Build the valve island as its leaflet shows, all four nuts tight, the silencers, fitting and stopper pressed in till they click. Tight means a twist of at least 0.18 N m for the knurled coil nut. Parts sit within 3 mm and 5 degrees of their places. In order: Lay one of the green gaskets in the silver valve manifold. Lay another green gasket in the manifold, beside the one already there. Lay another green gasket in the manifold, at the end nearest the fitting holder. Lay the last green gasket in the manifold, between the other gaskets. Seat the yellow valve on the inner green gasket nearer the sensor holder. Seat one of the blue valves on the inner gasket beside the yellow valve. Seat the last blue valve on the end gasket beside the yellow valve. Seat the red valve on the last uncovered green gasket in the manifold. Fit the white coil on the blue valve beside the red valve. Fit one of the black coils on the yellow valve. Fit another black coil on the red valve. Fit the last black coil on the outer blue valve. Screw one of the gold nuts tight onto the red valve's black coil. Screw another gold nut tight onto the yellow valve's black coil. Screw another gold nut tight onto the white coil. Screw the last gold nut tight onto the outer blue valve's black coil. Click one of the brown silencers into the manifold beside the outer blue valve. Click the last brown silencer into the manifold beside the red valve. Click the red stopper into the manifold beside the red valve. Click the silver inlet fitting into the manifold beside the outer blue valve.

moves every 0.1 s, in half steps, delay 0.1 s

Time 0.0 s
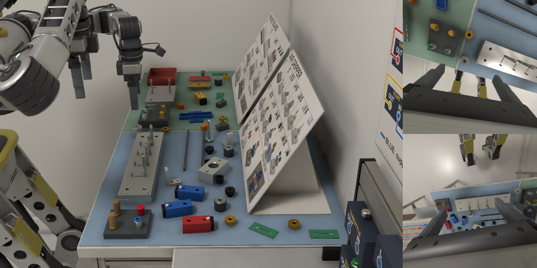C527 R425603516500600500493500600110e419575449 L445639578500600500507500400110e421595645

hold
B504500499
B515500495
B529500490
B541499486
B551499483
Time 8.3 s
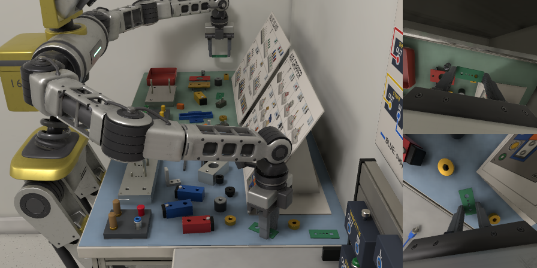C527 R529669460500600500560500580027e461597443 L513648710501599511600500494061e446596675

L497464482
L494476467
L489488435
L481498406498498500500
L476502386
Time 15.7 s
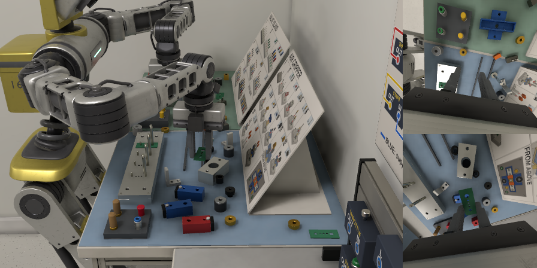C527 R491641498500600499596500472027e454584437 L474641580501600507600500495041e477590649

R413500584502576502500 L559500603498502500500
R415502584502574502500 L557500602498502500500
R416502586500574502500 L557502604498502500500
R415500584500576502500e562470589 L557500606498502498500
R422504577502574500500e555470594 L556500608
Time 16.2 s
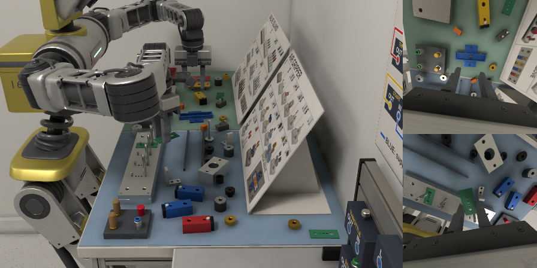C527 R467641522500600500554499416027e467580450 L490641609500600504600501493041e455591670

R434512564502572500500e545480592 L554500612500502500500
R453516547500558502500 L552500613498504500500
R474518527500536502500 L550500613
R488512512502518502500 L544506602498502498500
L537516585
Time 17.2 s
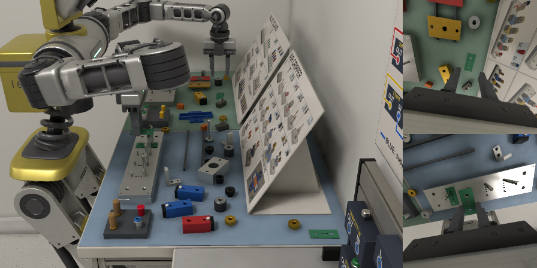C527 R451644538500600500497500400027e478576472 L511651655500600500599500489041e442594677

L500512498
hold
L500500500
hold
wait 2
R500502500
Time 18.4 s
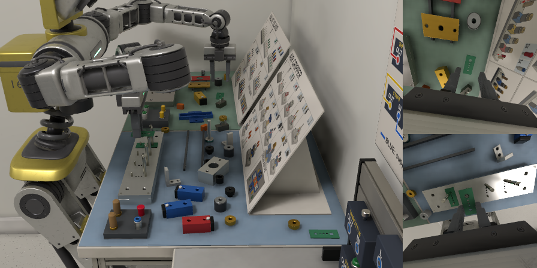C527 R451646537500600500497500400027e478577472 L511654655500600500599500489041e442595676

hold
R500502500
hold
hold
R500508500 L500506500
R500518500 L498516500
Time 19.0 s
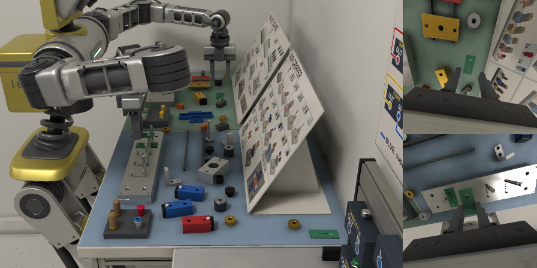C527 R451647538500600500497500400027e479577472 L511655655500600500599500489041e442595676

R500536500 L498534498
R500550500 L500548498
R500548500 L500552498
R500536500 L500546500
R500526500 L500532500
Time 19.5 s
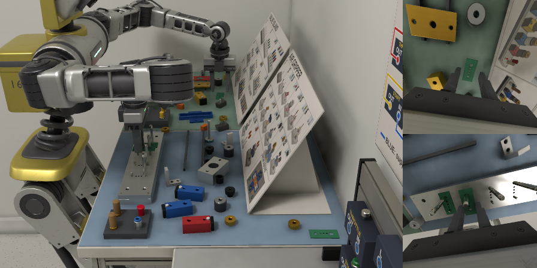C527 R451658538500600500497500400027e480584474 L511666655500600500599500489041e443597676

R500518500 L500518500
R500512500
R500510500 L500502500
hold
hold
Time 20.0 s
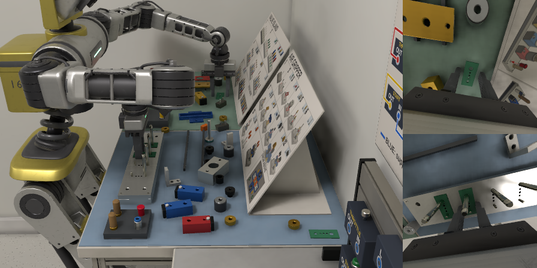C527 R451662538500600500497500400027e481588475 L511669655500600500599500489041e443598676

hold
R500502500500500500515 L500500500500500500472
R500502500500500500512
hold
R500502500500500500496
hold
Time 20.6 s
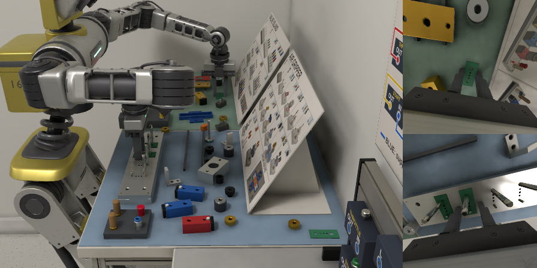C527 R451662538500600500497500400039e481588475 L511669655500600500599500489027e443598676

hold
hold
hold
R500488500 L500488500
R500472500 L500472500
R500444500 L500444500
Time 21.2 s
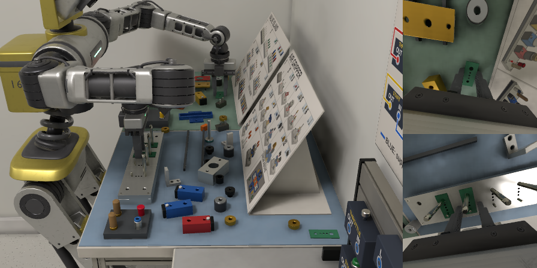C527 R451660538500600500497500400035e481587475 L511667655500600500599500489027e443598676

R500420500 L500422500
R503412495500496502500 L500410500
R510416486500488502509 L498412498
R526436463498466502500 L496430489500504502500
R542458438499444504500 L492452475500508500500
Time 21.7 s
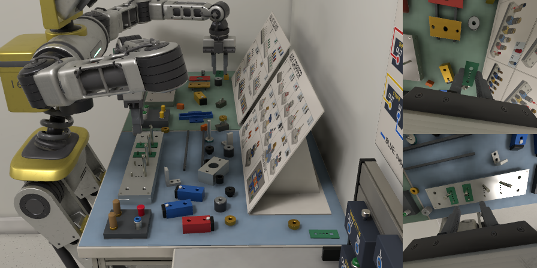C527 R453639535500600500505500400044e477575469 L510646655500600500599500488027e441594677

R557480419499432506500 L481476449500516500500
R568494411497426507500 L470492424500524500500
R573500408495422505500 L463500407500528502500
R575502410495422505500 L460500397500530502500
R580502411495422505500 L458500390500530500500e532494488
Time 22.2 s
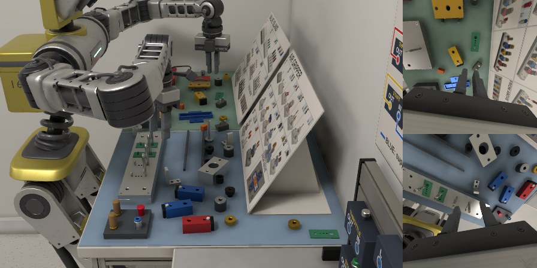C527 R470635512495600496567500425044e462581445 L503641636500600500595500469013e443593676

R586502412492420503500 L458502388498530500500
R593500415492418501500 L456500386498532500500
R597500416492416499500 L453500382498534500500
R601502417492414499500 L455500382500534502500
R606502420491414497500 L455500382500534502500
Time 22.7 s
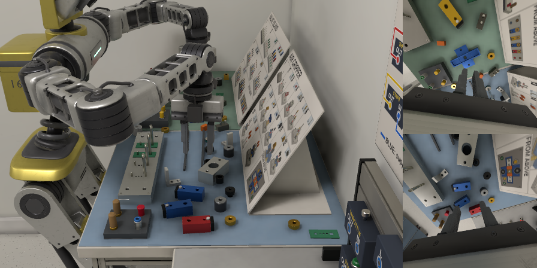C527 R494635488499599488600501494044e454585437 L491641604501600500581500441013e456593669

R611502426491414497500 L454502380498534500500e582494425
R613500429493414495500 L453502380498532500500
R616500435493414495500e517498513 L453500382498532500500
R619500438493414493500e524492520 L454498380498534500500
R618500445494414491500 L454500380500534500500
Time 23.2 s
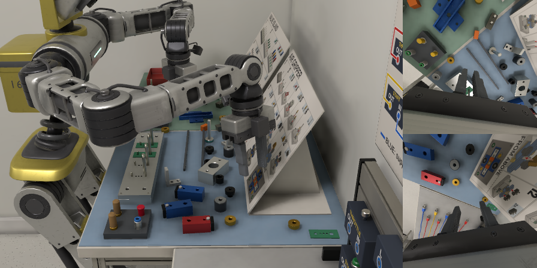C527 R525635469512598486573501568044e456587438 L477641571500600500558500418013e478592646

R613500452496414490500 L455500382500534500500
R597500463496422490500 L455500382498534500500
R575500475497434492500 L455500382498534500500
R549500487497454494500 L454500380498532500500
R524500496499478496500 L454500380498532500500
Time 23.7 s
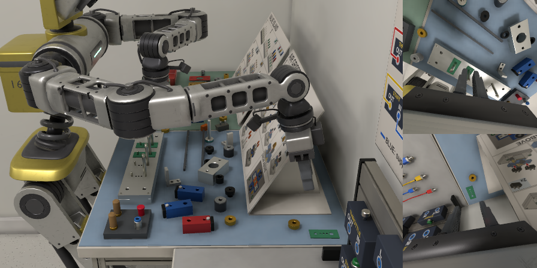C527 R549635458524597498511500599044e465587446 L464641538500600501528501404013e489592609

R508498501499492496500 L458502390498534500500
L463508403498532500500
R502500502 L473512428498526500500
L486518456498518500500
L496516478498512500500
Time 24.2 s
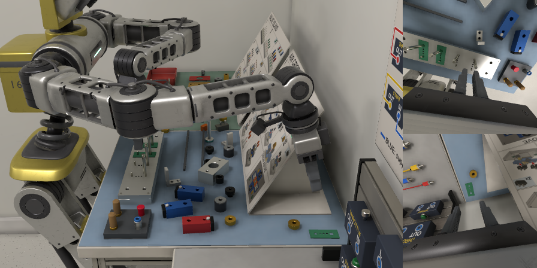C527 R551635457526597499505500600044e466588448 L454643512500600501501501400013e484591579

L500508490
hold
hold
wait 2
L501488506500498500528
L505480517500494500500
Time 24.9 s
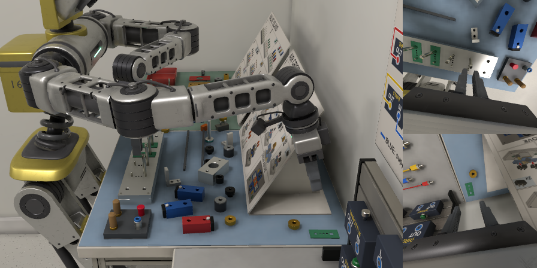C527 R551635458526597499505500600044e466588448 L454645510500600500497500400013e483592577

L516482542500486500500
R500500500500500500503 L528490568500476500500
L539496595500470500500
R500500500500500500495 L544498612500468500500
R498500502500504498500 L545500618502466500500
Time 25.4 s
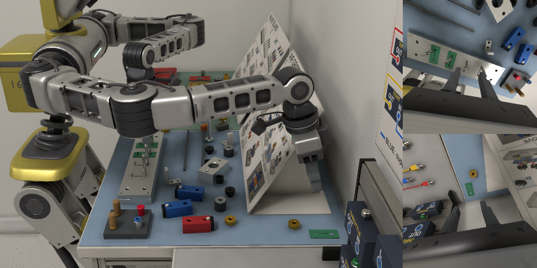C527 R551635457526597499505500600047e466588448 L460641525500600499514499401041e488591592

R497504505499508496500 L546500620502464502500
R499512504499508496500 L546500620502464502500
R504520501499506496500 L546500620502466500500
R508530501 L547500620500466500500
R510538498 L547502620500466500500
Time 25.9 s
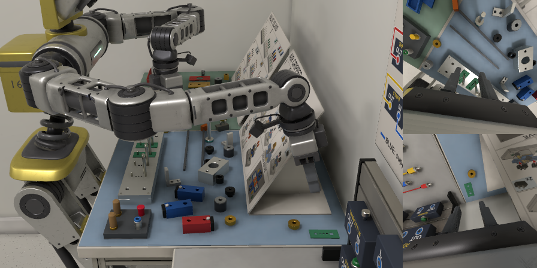C527 R552637458529596497510500600042e465589447 L472641558500600500546500411041e486592629

R512542500 L547502620502466500500
R514544498 L547500618502466502500
R514544498 L546500620502466502500
R512542498 L546500620502464500500
R512542500 L547500620502464500500
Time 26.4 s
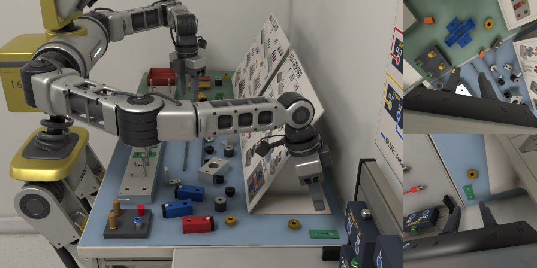C527 R555649458529596497510500599042e468594450 L485641591500600500572500431041e466593661

R514542500 L547500618500466500500
R514544498 L547500618500466500500
R512542498 L547500620502466500500
R512540500 L545500618502466500500
R512538500 L545500616502466500500
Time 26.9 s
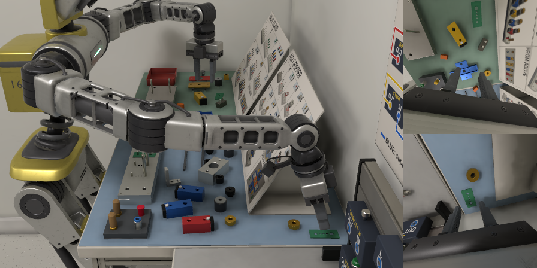C527 R558661457529596497510500599042e471600455 L498641625499600500591500459041e447594674

R510532498 L543506606502466498500e482492511
R508522499 L536514591502468498500
R504512499 L526530567500474500500
R502506500 L515550540500482500500
L509554517
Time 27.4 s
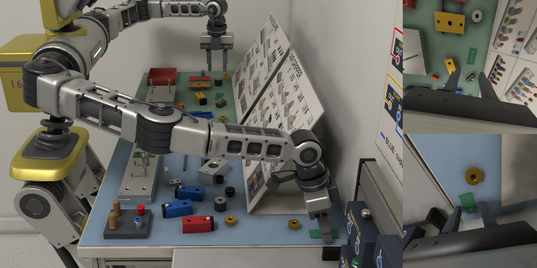C527 R561668457529596497510500599042e474604460 L509644652500600499599500488041e441593677

L503546504502498500500
L502530498
hold
L500504500
L500502500
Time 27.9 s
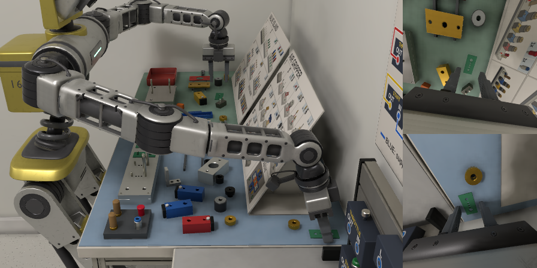C527 R561668457529596497510500599042e474604460 L510654654500600500600500492041e442595677

hold
hold
R500502500500500500472 L502506498
R500500500 L502514500500502498500
R498490500 L500532500500504500500
R494478501 L500546500500506500500
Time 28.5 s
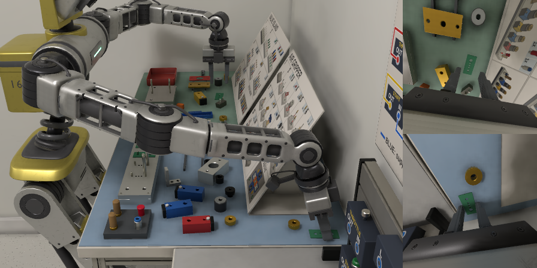C527 R561668457529596497510500599027e474604460 L510656654500600500600500491041e441596677

R490462500 L500550500
R486450500 L498546500500502500500
R484446503 L500534500
R484450503 L500518500
R486452500 L500508500
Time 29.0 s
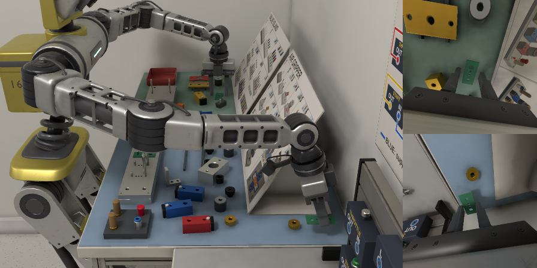C527 R558658458529596497510500599027e470598453 L510668654500600500599500488041e443598676

R486452500
R484450503
R486450502
R486452502
R486452502
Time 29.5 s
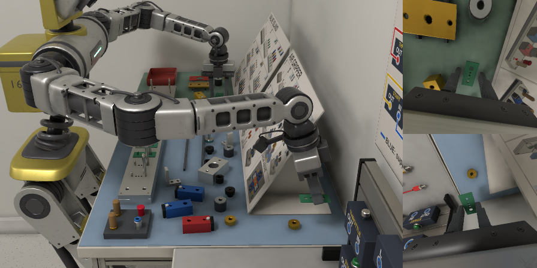C527 R554644458529596497510500599027e466592448 L510669654500600500599500488041e443599676

R486450502
R486454500
R492472501
R496492501
R500500500
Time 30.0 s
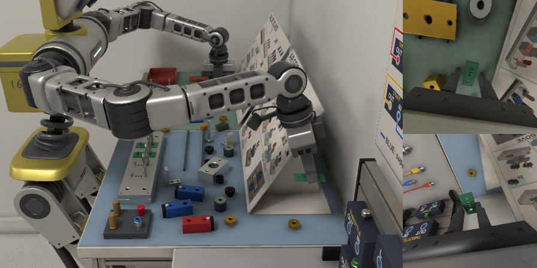C527 R550632458529596497510500599027e464587445 L510669654500600500599500488041e443599676

hold
L500500500500500500473
hold
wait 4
L500498500
L500488500
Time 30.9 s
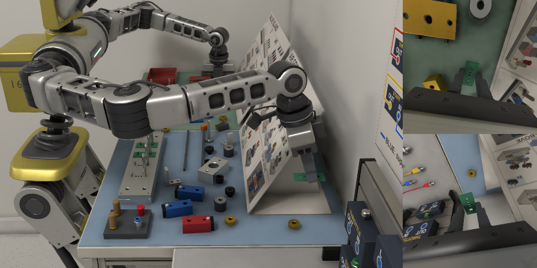C527 R550632458529596497510500599027e464587445 L510669654500600500599500488027e443599676

L500472500
L500446500
L500422500
L500410500
L500412498
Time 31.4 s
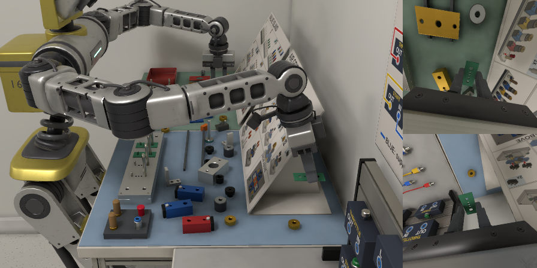C527 R550632458529596497510500599027e464587445 L510658654500600500599500488027e441596677

L496430489500504500500
L490452475500508500500
L478476447500518500500
L469492416500526500500e510494498
L461500395500530502500e519494495
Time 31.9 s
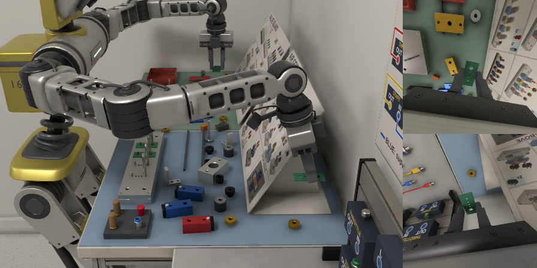C527 R550632459529596497510500599027e464587445 L507641647501600500598499481027e441593677

L455500384498534502500
L453500380498534500500
L454500380500534500500
L454500380500534500500
L454502380498534502500e573500453
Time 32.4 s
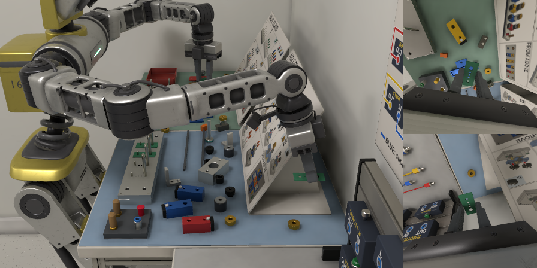C527 R550632459529596497510500599027e464587445 L495641616501600501587500451027e451593672

L453502380498534502500e577496444
L453500380498532500500
L455500382498532500500
L455500382500534500500
L454500380500534500500
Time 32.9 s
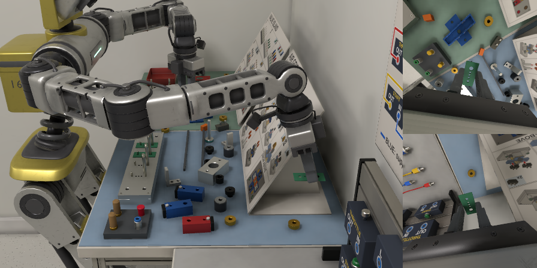C527 R550632458529596497510500599027e464587445 L482641583500600500567500426027e473593654

L454500380498534500500
L454500380498534500500e548492372
L454500380498534500500
L454500380498534500500
L455500382498534500500
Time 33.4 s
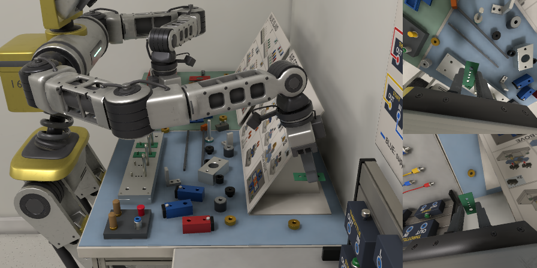C527 R550632458529596497510500599027e464587445 L469641549500600501539500408027e488592618

L455498382498534500500
L457500386498532500500
L462506399498532500500
L469512418498530500500
L482516446498522500500
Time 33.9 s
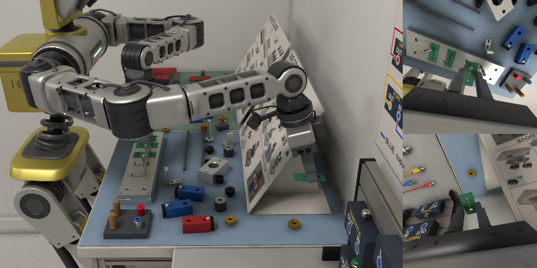C527 R550632458529596497510500599027e464587445 L457641518500600501509501400027e486591584

L493516473498512498500
L498510488
L499504496500502500500
L502500500
hold
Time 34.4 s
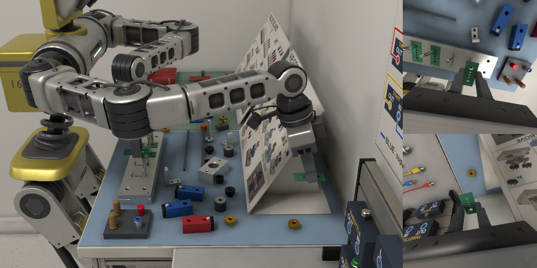C527 R550632459529596497510500599027e464587445 L454645510500600500497500400027e483592576

hold
hold
L500502500
L500504502
L500508502
L500508500
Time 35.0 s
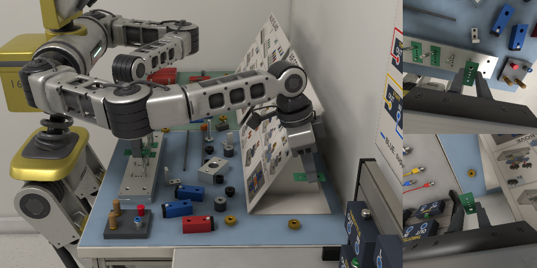C527 R550632458529596497510500599027e464587445 L454645511500600500497500400027e483592577

L500508500
L500508500
hold
L500502500
hold
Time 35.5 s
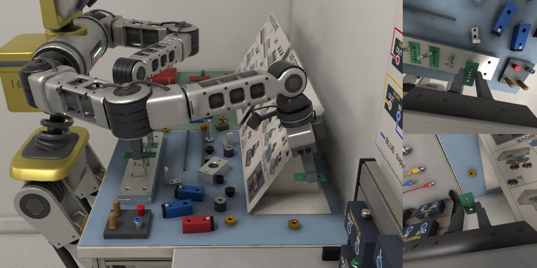C527 R550632458529596497510500599027e464587445 L454647511500600500497500400027e483593577

hold
L500508500
L500518500
L500536500
L500552500
L500548500
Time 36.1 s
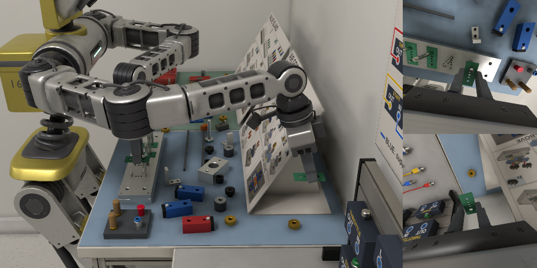C527 R550632458529596497510500599027e464587445 L454651511500600500497500400027e483595577

L500538500
L500526500
L500518502
L502512500
L500510500
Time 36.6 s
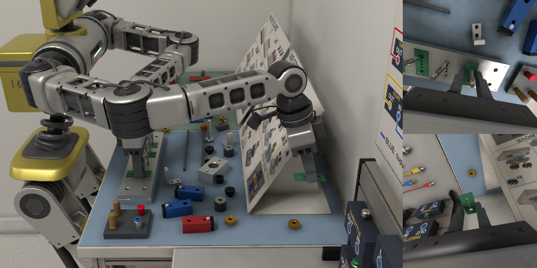C527 R550632458529596497510500599027e464587445 L454661511500600500497500400027e482600577

hold
hold
hold
L500500500500500500515
R498500500500502500500 L500500500500500500507
R492502503500500500500
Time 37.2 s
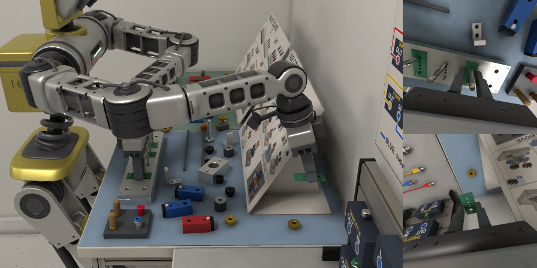C527 R550632458529596497510500599027e464587445 L454662510500600500497500400027e482600576

R481504507
R453510521500498500500 L500488500
R423514536500496500500 L500472500
R401514550 L500446500
R391514560500496502500 L500424502
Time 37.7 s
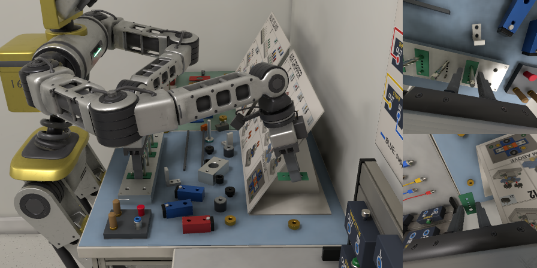C527 R540634463530595497509500600027e457588439 L454659511500600500497500400034e482599577

R392514568500496502500e452500468 L501422504500498500500
R395514573502496502500e461496476 L504434510500494500507
R400516579502496502500 L514460534500484500500
R405516584500496502500 L527482562500472502500e523504563
R412514591500496502500 L538494589500462502500
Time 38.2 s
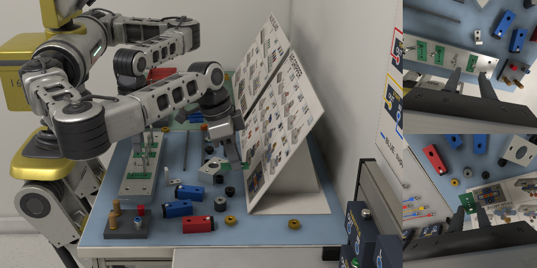C527 R511638482530595498505500600027e445588431 L455642514501600500503500400041e484590580

R417512596500496502500 L545500608502456500500
R420506601500496502500 L547500616500454500500
R425502605500496502500e573490554 L547502618500454500500
R435502603500496502500e581486569 L549502619502454500500
R446502595500496502500e579490578 L549500619502454502500
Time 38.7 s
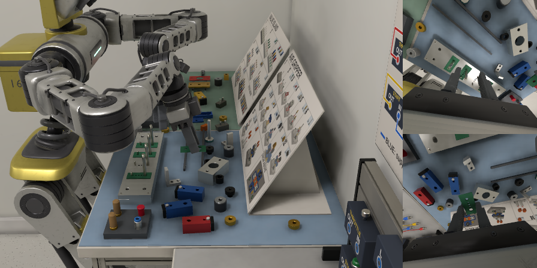C527 R488640509530596499502500600027e457588438 L467641543500600499543499410041e489592612

R462500574e559490569 L549500617500454502500
R476500547500496500500 L549502617500454500500
R488498524 L549500617502454500500
L547500618502454500500e429492604
R500500502 L549500617502454500500
